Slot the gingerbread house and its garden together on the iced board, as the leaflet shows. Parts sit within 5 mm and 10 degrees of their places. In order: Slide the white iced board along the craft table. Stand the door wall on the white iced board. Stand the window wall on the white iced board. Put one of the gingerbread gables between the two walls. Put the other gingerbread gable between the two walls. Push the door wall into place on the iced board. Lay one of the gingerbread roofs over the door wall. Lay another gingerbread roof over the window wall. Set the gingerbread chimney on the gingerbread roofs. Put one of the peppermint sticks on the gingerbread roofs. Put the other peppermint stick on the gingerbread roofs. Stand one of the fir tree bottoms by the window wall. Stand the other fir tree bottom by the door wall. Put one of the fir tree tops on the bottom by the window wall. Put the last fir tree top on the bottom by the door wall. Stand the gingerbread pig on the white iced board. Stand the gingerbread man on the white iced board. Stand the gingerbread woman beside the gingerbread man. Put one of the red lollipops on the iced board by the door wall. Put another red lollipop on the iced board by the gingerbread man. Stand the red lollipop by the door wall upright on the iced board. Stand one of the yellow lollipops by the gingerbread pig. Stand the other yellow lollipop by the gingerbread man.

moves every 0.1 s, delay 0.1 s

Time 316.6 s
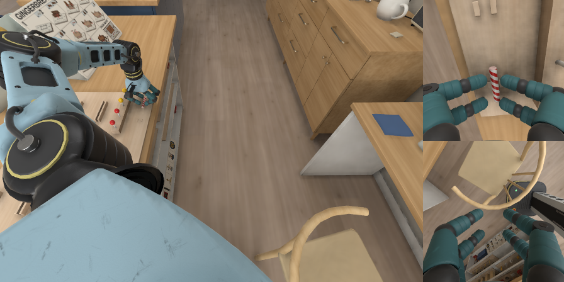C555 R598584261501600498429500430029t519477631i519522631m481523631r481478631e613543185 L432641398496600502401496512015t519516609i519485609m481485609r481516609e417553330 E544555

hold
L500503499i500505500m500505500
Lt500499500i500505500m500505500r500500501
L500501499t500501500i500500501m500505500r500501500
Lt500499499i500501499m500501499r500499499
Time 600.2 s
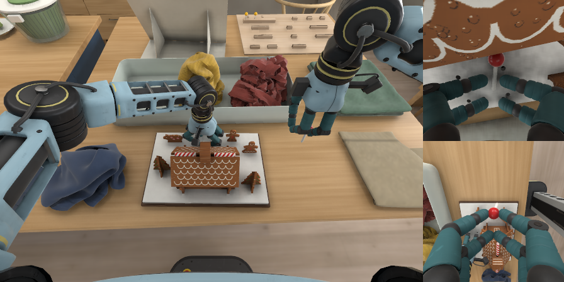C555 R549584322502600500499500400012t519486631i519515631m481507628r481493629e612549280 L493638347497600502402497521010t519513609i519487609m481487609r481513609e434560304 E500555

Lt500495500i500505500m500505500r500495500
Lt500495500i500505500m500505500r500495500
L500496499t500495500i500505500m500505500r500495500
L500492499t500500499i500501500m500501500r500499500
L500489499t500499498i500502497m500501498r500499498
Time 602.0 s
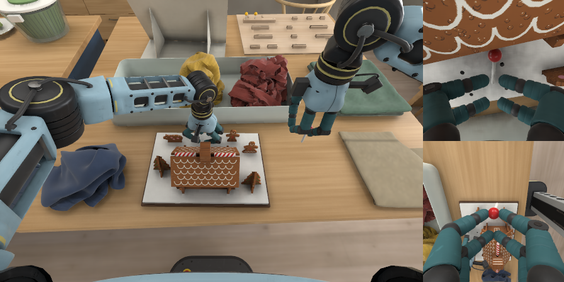C555 R549583322502600500499500400012t519486631i519515631m481507628r481493629e612549280 L493634347497600502402497521011t519514609i519486609m481487609r481514609e433558304 E500555

hold
L499502499
L499507499
L499511499
L499511499
L499507499
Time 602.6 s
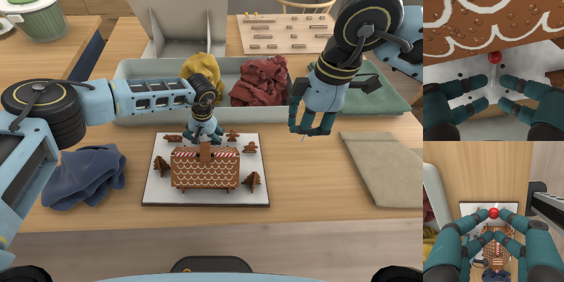C555 R549583322502600500499500400012t519486631i519515631m481507628r481493629e612549280 L493637347497600502402497521013t519515609i519485609m481486609r481514609e433559304 E500555

hold
L499501499
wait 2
Lt500495500i500505500m500505500r500495500
hold
Lt500495500i500505500m500505500r500495500
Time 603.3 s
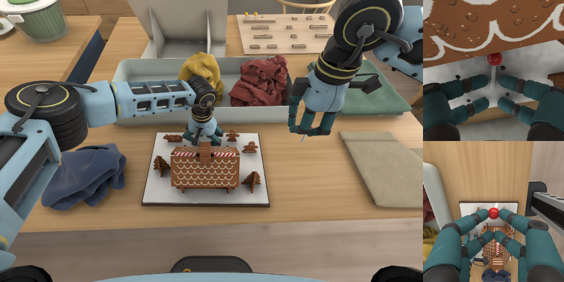C555 R549584322502600500499500400012t519486631i519515631m481507628r481493629e612549280 L493638347497600502402496521009t519512609i519487609m481488609r481512609e434560304 E500555

Lt500495500i500505500m500505500r500495500
Lt500495500i500505500m500505500r500495500
Lt500499500i500502500m500505500r500495500
Lt500500499i500501499m500501499r500499499
Lt500499498i500503497m500502497r500498497
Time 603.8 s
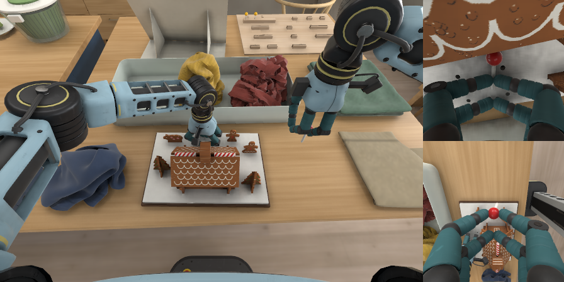C555 R549583322502600500499500400012t519486631i519515631m481507628r481493629e612549280 L493638347497600502402497521000t519508609i519492609m481494609r481506609e434560304 E500555

hold
L500499499t500497499i500504498m500503498r500497498
L500496499e501495500
L500493499
L499492499
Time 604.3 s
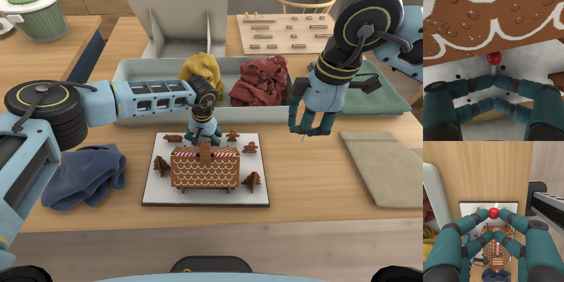C555 R549584322502600500499500400012t519486631i519515631m481507628r481493629e612549280 L493638347497600502402497521000t519506608i519493608m481494608r481506608e434560304 E500555

L499491499m500503498r500497498
L500490499t500498499
L500492499i500503499
hold
L499498499m500504498r500496498
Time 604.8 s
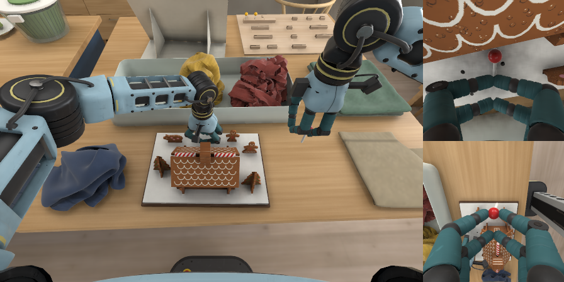C555 R549584322502600500499500400012t519486631i519515631m481507628r481493629e612549280 L493635347497600502402497521000t519506608i519494608m481494608r481506608e433558305 E500555

Li500503498
hold
Rt500506498i500490496
Lt500499499i500502498m500503498r500498498
Lt500503499i500498499m500498499r500502499
Lt500507500i500493500m500493500r500507500
Lt500508501i500492501m500492501r500508501
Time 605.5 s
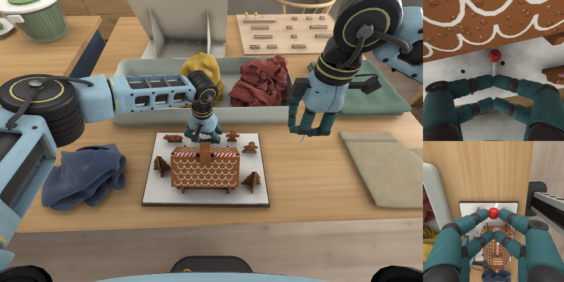C555 R549584322502600500499500400012t519486631i519515631m481507628r481493629e612549280 L493634347497600502402497521000t519507608i519493608m481494608r481507608e433558305 E500555

hold
hold
hold
Lm500499500
L499503499
L499508499
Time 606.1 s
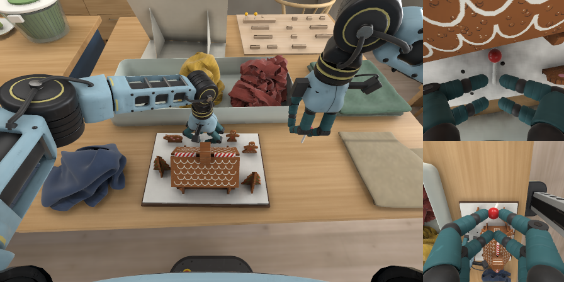C555 R549584322502600500499500400012t519486631i519515631m481507628r481493629e612549280 L493634347497600502402497521013t519515609i519486609m481486609r481514609e433558305 E500555

L499512499
L499511499
L500507499
hold
L499501499
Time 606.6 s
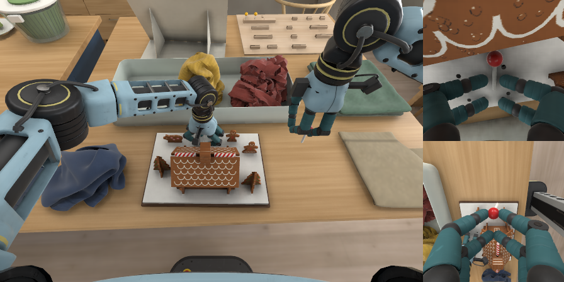C555 R549584322502600500499500400012t519486631i519515631m481507628r481493629e612549280 L493638347497600502402496521013t519515609i519486609m481486609r481514609e434560304 E500555

Lt500495500i500505500m500505500r500495500
hold
Lt500495500i500505500m500505500r500495500
Lt500495500i500505500m500505500r500495500
Lt500495500i500505500m500505500r500495500
L500501501t500499500i500501500m500505500r500495500
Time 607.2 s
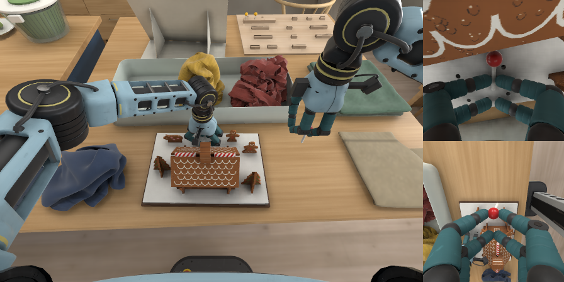C555 R549584322502600500499500400012t519486631i519515631m481507628r481493629e612549280 L493638348497600502402497521002t519509609i519491609m481491609r481509609e434560304 E500555

L501501504t500500499i500501499m500501499r500499499
L501501507t500499498i500504497m500502497r500498497
L501500508t500498498i500504497
L501500508t500497499i500504498m500503498r500497498
L502499507
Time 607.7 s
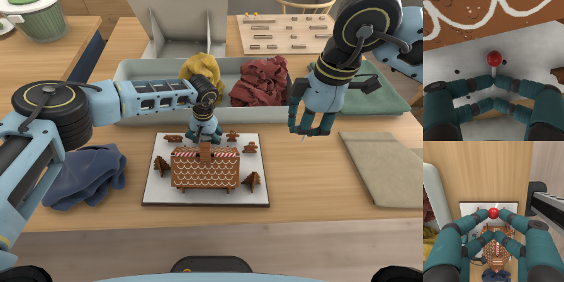C555 R549584322502600500499500400012t519486631i519515631m481507628r481493629e612549280 L494639350497600502402497521000t519508608i519492608m481493608r481506608e436561305 E500555

L501499507
L500500506t500498499i500503499m500502499r500498499
L500500504t500500499i500501499m500501499r500499499
Lt500502500i500499500m500499500r500501500
Lt500504500i500497500m500497500r500503500
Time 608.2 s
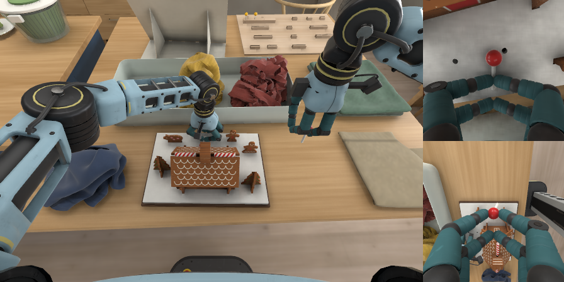C555 R549584322502600500499500400012t519486631i519515631m481507628r481493629e612549280 L494638353497600502402497521000t519507608i519492608m481494608r481506608e439561305 E500555

Lt500505500i500495500m500495500r500505500
Lt500507500i500492500m500493500r500507500
Lt500506501
Lt500505501i500494501
L499499499i500498501m500498501r500502501
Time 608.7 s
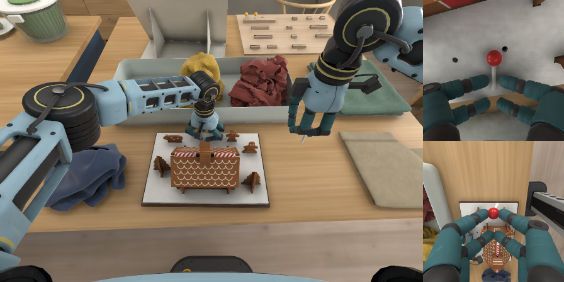C555 R549584322502600500499500400012t519486631i519515631m481507628r481493629e612549280 L495639353497600502402497521013t519515608i519486608m481487608r481513608e439561304 E500555

L499494500t500503501i500500501
L499490500t500502501i500501501
L499490499t500499499i500502499m500502499r500498499
Lt500496498i500504497m500504497r500496497
Lt500499499i500501499m500501499r500499499
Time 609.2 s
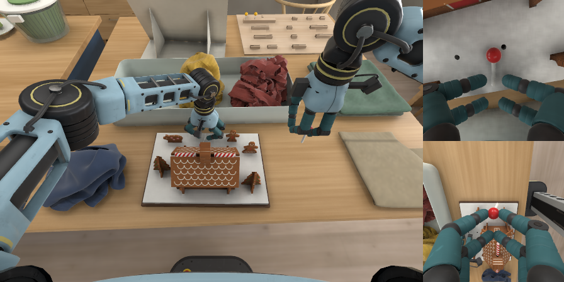C555 R549584322502600500499500400012t519486631i519515631m481507628r481493629e612549280 L495636353497600502402496521017t519518609i519484609m481486609r481514609e439560304 E500555

L499499499t500499501i500500501m500498501r500502501
hold
Lt500499501i500499501
R499498499 L499497499
R499492499e499493501 L499492499e501493500
R499484499e499486501 L499484499e501486500
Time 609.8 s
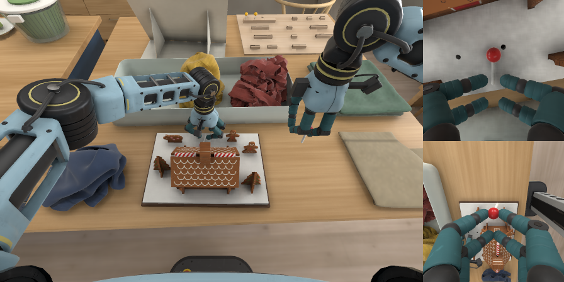C555 R549584322502600500499500400012t519486631i519515631m481507628r481493629e612549280 L494636353497600502402497521014t519515609i519485609m481485609r481515609e438560305 E500555

R499475499e499479501 L499475499e501478500
R499470498e499474502 L499469498e500474500
R499469498e499472502 L499469498e501472500
R499469499e499471501 L499470499e502472500
R499472499e499473501 L499473499e502473500
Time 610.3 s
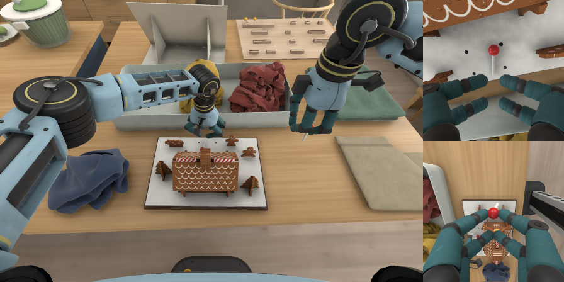C555 R549582321502600500499500400012t519486631i519515631m481507628r481493629e611548280 L495634353497600502402497521013t519515609i519485609m481485609r481515609e438559305 E500555

R499474499e499475501 L499474499e502475500
R499475499e499475501 L499474499e502476500
R499474499e499474501 L499473499e502476500
R499473498e499474501 L499473498e501475500
R499476498e499476501 L499476498e502477500
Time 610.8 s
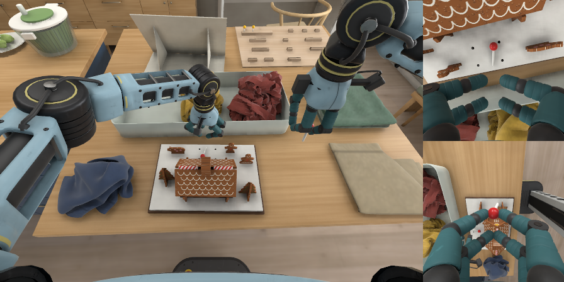C555 R549582322502600500499500400012t519486631i519515630m481507628r481493629e611548280 L494634353497600502402497521013t519515609i519485609m481485609r481515609e438559305 E500555

R499482498e500479500 L499483499e503481499
L499491499
hold
hold
hold
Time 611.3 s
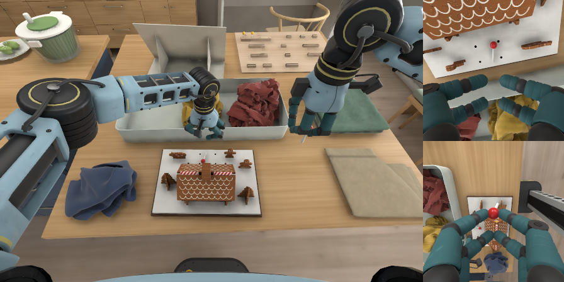C555 R549584321502600500499500400012t519486631i519514630m481507628r481493629e612549280 L494636353497600502402497521013t519515609i519485609m481485609r481515609e439560305 E500555

Lt500501501i500499501m500499501r500501501
Lt500509511i500491511m500491511r500509511
Lt500526520i500473521m500473521r500527521
R499499499 Lt500542520i500461521m500462521r500538521
Lt500541511i500458512m500458512r500542512
Li500473504m500473504r500527504
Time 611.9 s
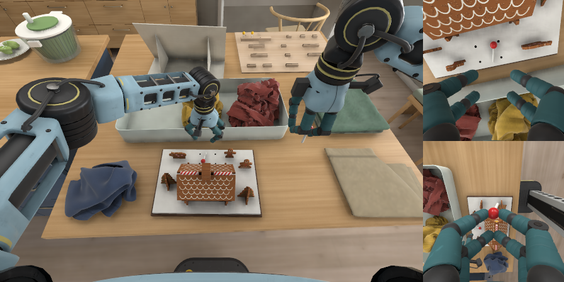C555 R549584321502600500499500400012t519486631i519514630m481507628r481493629e612548280 L494636353497600502402497521058t519539629i519464628m481464628r481536628e438559305 E500555

hold
Lt500504499i500494499m500494499r500507499
Lt500501500i500496500m500496500
L499500497t500495500i500504500m500504500r500496500
L498504494i500505500m500505500r500495500
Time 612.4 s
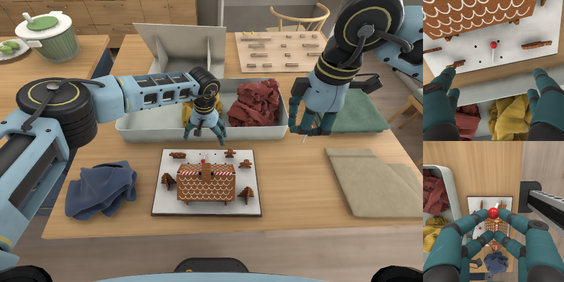C555 R549583321502600500499500400012t519486631i519514630m481507628r481493629e612548280 L494636353497600502402497521112t519566631i519435631m481435631r481565631e438559305 E500555

L497507491500501500500t500488500i500511500m500511500r500488500
L496509490t500489500i500511500m500510500r500489500
L496510489t500489500i500511500m500510500r500489500
L496511490t500489500i500510500m500510500r500490500
L497511489t500489500i500510500m500510500r500489500
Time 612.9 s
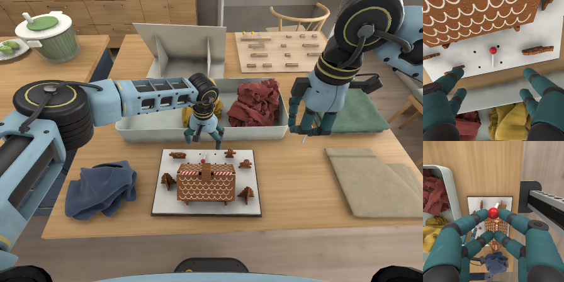C555 R549583321502600500499500400012t519486631i519514630m481507628r481493629e612548280 L494639350497600502403496522084t519550631i519450632m481449632r481550632e437560304 E500555

L497512489500501500500t500489500i500510500m500510500r500489500
L497515489t500489500i500511500m500510500r500489500
L497519492t500488500i500511500m500510500r500489500
L498524494t500488500i500511500m500511500r500489500
L498528496t500488499i500512499m500511499r500488499
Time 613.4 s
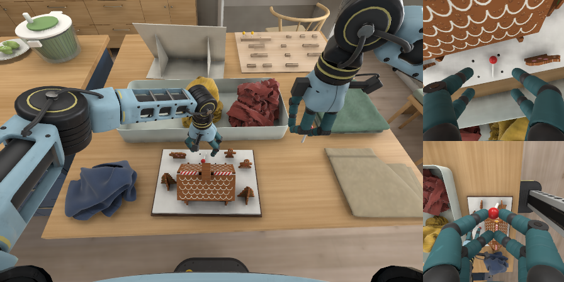C555 R549583321502600500499500400012t519486631i519514630m481507628r481493629e612548280 L493646346497600502403496523052t519533631i519464632m481463632r481535632e435563304 E500555

L498526498t500494499i500511499m500512499r500493499
L499517498t500496500i500506500m500506500r500494500
Li500505500m500505500r500496500
Lt500497500i500505499m500505499r500494499
L499500499t500499500i500502500m500503500r500498500
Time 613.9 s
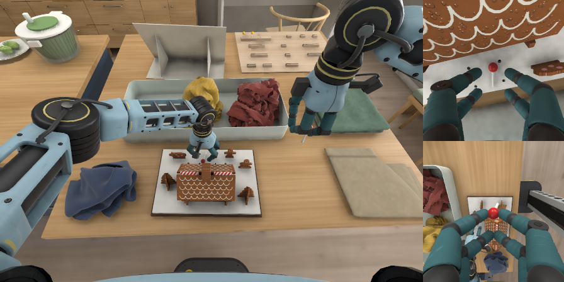C555 R549583321502600500499500400012t519486631i519514630m481507628r481493629e612548280 L493654346497600502403496523032t519524631i519476631m481475631r481525631e437568303 E500555

hold
hold
L499504499503499499500
L500509500505499499500
L500512499505499499500
L500511499
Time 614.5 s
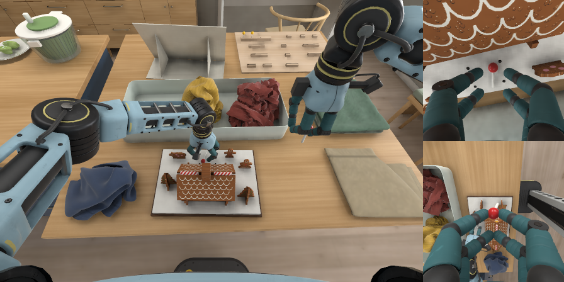C555 R549583321502600500499500400012t519486631i519514630m481507628r481493629e612548280 L493655346497600504403496522029t519523631i519477631m481477631r481523631e437568303 E500555

L500508499
L500507499
hold
L499502499
hold
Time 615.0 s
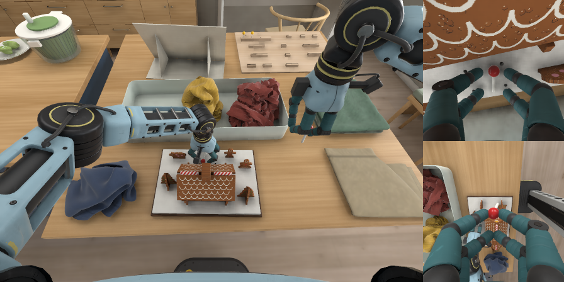C555 R549583321502600500499500400012t519486631i519514630m481507628r481493629e612548280 L493659346498600507402496522029t519523631i519477631m481477631r481524631e438570302 E500555

hold
L499500498
L499501498t500494500i500506500m500506500r500494500
Lt500498500i500502500m500502500r500498500
Lt500495499i500508498m500508498r500492498
Lt500495500i500505500m500505500r500495500
Lm500505500
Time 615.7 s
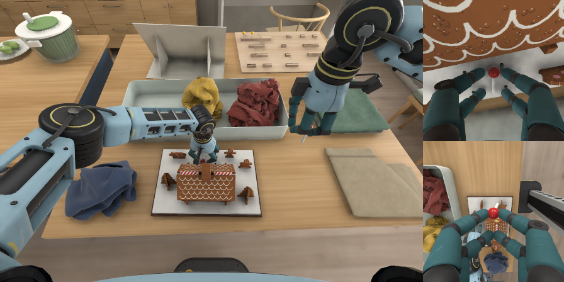C555 R549583322502600500499500400012t519486631i519514630m481507628r481493629e612548280 L493660346498600507402496522022t519519631i519480631m481480631r481520631e438571302 E500555

Lt500496501i500503501m500503501r500497501
Lt500501500i500499500m500504500r500496500
Lt500497499i500504499m500503499r500497499
Lt500494497i500509496m500508496r500493496
Li500510496r500493496
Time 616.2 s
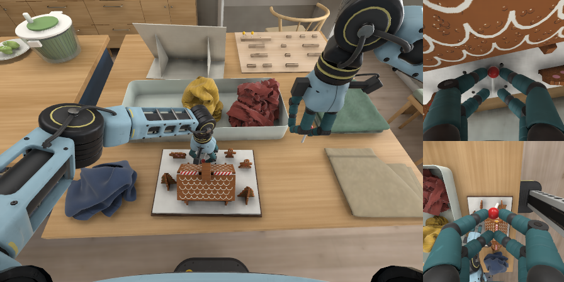C555 R549583322502600500499500400012t519486631i519514630m481507628r481493629e612548280 L493660346498600507402496522016t519516631i519484631m481487631r481514631e438571302 E500555

Lt500493497i500511496m500507497r500493497
Lt500495499i500508498m500502500r500497500
Lt500497500i500505499m500498502r500502502
L499498499m500497502r500503502
L499496499
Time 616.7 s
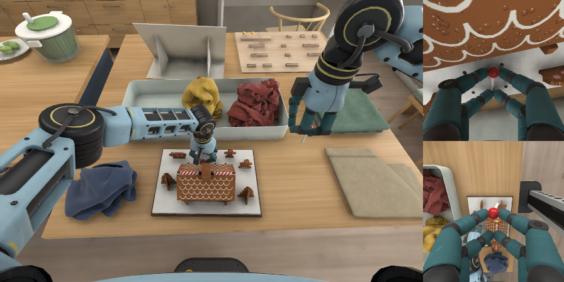C555 R549583321502600500499500400012t519486631i519514630m481507628r481493629e612548280 L493660346498600507402496522013t519514631i519485631m481492629r481508628e438571302 E500555

L499494499
L499491499
L499488499
L499486499
L500488499
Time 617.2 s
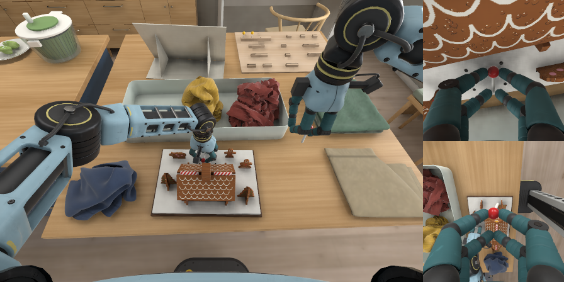C555 R549583321502600500499500400012t519486631i519514630m481507628r481493629e612548280 L493657346498600507402496522013t519514631i519485631m481490630r481510630e437569302 E500555

hold
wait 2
L499499499
hold
L498497499
L497486500
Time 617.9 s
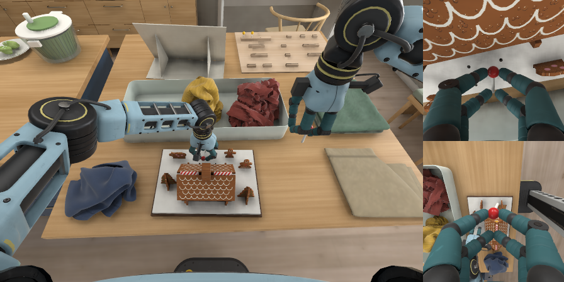C555 R549583321502600500499500400012t519486631i519514630m481507628r481493629e612548280 L493654346498600507402496522013t519514631i519485631m481490630r481510630e436568303 E500555

L494474501
L486470502500501500500
L475474501500502500500
L462481499500503500500
L451486497500503500500t500496498i500508497m500502499r500498499
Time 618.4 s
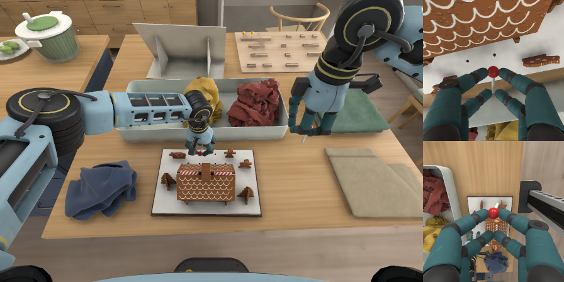C555 R549584321502600500499500400012t519486631i519514630m481507628r481493629e611548280 L489646347498600507403496523013t519514631i519485631m481490630r481510630e430563303 E500555

L444488496500503500500t500495498
L441489495499504500500i500509496m500504498r500497498e454486485
L442489494499504500500t500494497i500510496r500496498
L446489491499504500500t500494498r500497499
L455491483499504500500
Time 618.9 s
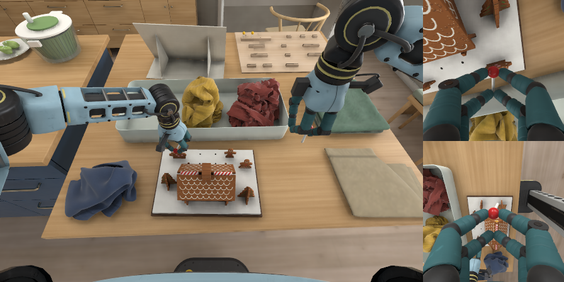C555 R549583321502600500499500400012t519486631i519514630m481507628r481493629e612548280 L468640346499600508404497528012t519514631i519485631m481493628r481508628e411557298 E500555

L463493472499504500500
L475496459500505500500
L484497450500505501500
L490498444499506501500
L492499442499506501500e475495476
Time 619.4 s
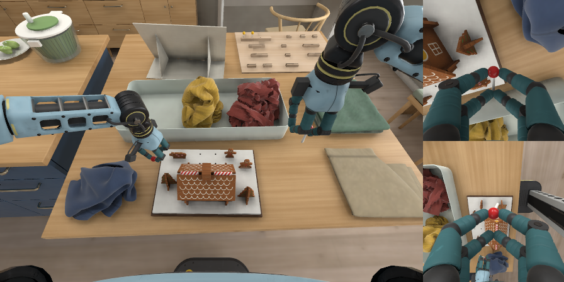C555 R549583322502600500499500400012t519486631i519514630m481507628r481493629e612548280 L453638334500600508406497534012t519514631i519485631m481493628r481507628e395553288 E500555

L493499442499506500500e478497476
L493501443499505500500e480499476
L491505447499505500500e480501475
L487510452499505500500
L480515459499506500500
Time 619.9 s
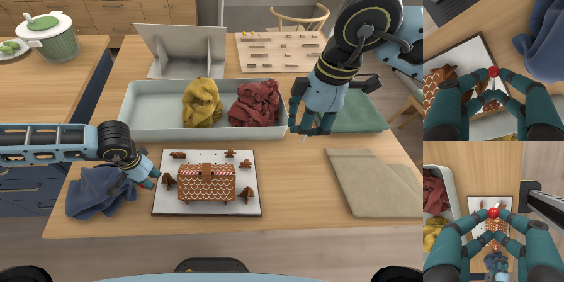C555 R549584322502600500499500400012t519486631i519514630m481507628r481493629e612549280 L450638311500600508409496541012t519514631i519485631m481493628r481507628e385553277 E500555

L476519466499506500500t500496498i500506498m500499500r500502500
L475522473499505500500t500497499i500504499m500497501r500504501e484510469
L477524479500504500500e489511474
L484527485r500502501
L491529491
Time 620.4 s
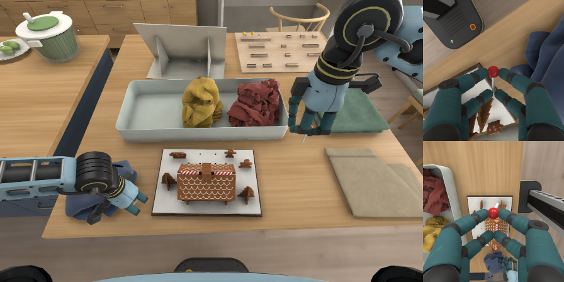C555 R549584322502600500499500400012t519486631i519514630m481507628r481493629e612549280 L441646297501600508413497548013t519514631i519485631m481491629r481510629e378556265 E500555

L497529496
L499527498i500507498m500501500r500499500
L500518498t500496498i500508497m500502499r500497499
L500509498t500495499i500509497m500503499
Lt500494498m500503498r500496498
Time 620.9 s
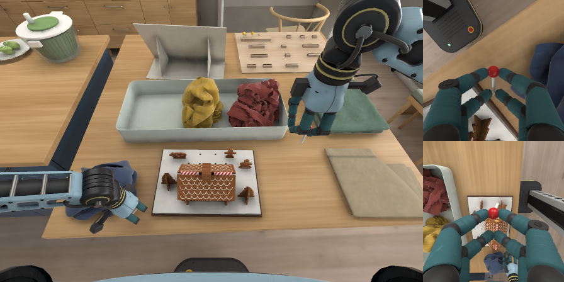C555 R549584322502600500499500400012t519486631i519514630m481507628r481493629e612549280 L438658295501600507413497549013t519514631i519485631m481491629r481510629e379561266 E500555

Lt500496499i500506498m500499500r500501500
Lt500497499i500504499m500497501r500503501
hold
Lr500502501
L500501499i500505498
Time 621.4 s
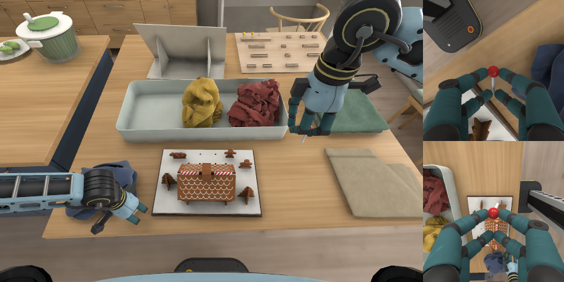C555 R549584322502600500499500400012t519486631i519514630m481507628r481493629e612549280 L438658295501600508413497549013t519514631i519485631m481491629r481510629e380561266 E500555

L500505499
L500510499
L500514499
L500514500
L500512499
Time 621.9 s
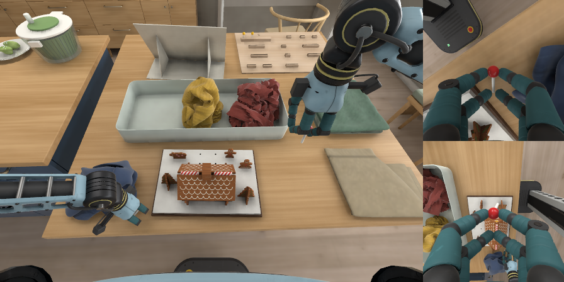C555 R549584322502600500499500400012t519486631i519514630m481507628r481493629e612549280 L438661295501600508413497549013t519514631i519485631m481490629r481511629e380562267 E500555

L500509499
L500506499
L500505499
hold
hold
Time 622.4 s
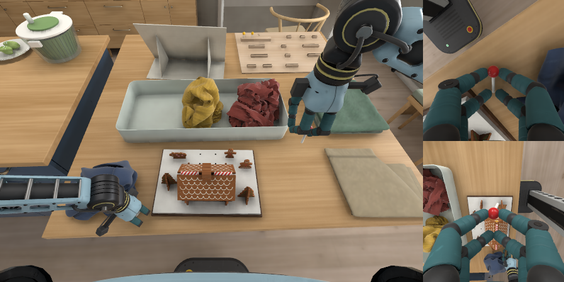C555 R549584322502600500499500400012t519486631i519514630m481507628r481493629e612549280 L438665295501600508413497549013t519514631i519485631m481490629r481511629e382564269 E500555

hold
L500502499
L500503499t500498500i500504499
Lt500499500i500501500
Lt500501500i500499500m500499500r500501500
L500503499500500500500t500503500i500497500m500497500r500503500
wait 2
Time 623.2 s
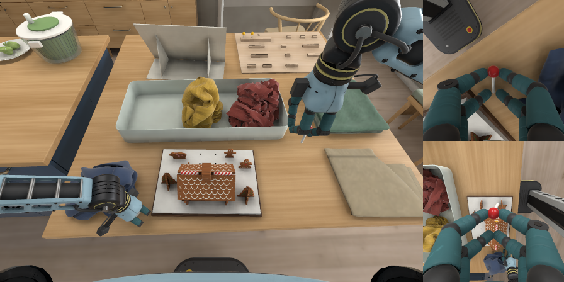C555 R549584322502600500499500400012t519486631i519514630m481507628r481493629e612549280 L438666295500600507413497549014t519515630i519485630m481489629r481512629e382565269 E500555

Lt500508501i500492501m500493501r500507501
Lt500509501i500490501m500492501r500508501
Lt500510501i500489501m500492501
L499502499t500509502i500490502r500505501
Lt500508502i500491502m500497501
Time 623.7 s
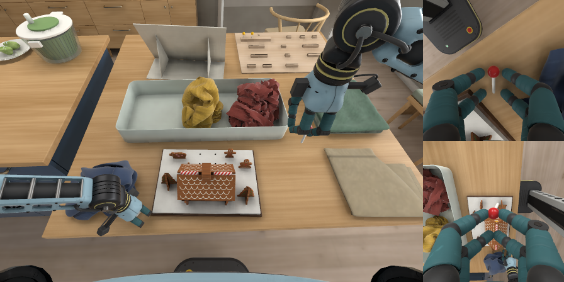C555 R549584322502600500499500400012t519486631i519514630m481507628r481493629e612549280 L438666295500600507413497549026t519521630i519479630m481480630r481520630e382565270 E500555

Lt500507502m500498501
Lt500507501
Lt500506501i500494501r500501500
hold
Lt499500500i500501500m500503499r500498499
Lt500495499i500508499m500508498r500492498
L499501499501500499500t500493498i500511497m500510497r500490497
L498499499503500498500
L498497499507500496500i500507498m500504499r500496499
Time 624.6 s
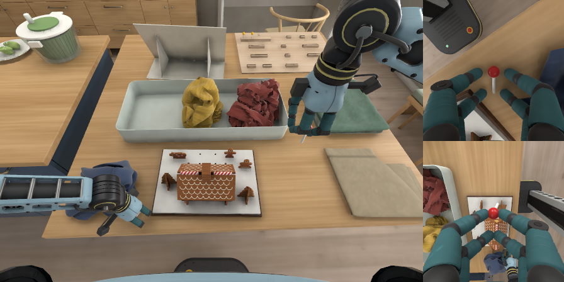C555 R549584322502600500499500400012t519486631i519514630m481507628r481493629e612549280 L438666295500600507413497549027t519521630i519478630m481483630r481517629e382565269 E500555

L499495497512500493500t500504502i500495502m500491502r500508502e487500473
L499495496513500492500i500493503e487503467
Le490508469
Lm500496501e494510475
Lr500502501e498514480
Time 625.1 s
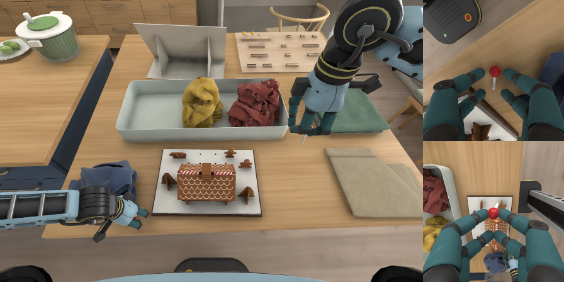C555 R549583322502600500499500400012t519486631i519514630m481507628r481493629e612549280 L438664294508598520413497549027t519522631i519479631m481479630r481520630e378565259 E500555

L500500500501500500500e498513482
Le499513483
Le500512484
Le501513483
Le501513482
